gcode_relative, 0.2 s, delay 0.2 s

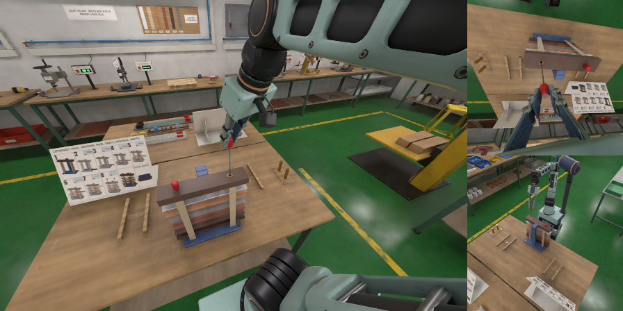R 361 -9 474, 41 14 -90, -35 94 -1, 20. Base. Head -20 39. Camera 0 106 717, 73 -26 -63, -33 -94 0

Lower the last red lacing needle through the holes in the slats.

G91 G1 X-0.1 Y0.2 Z-8.6 A0.0 B0.0 C0.0 S12.5
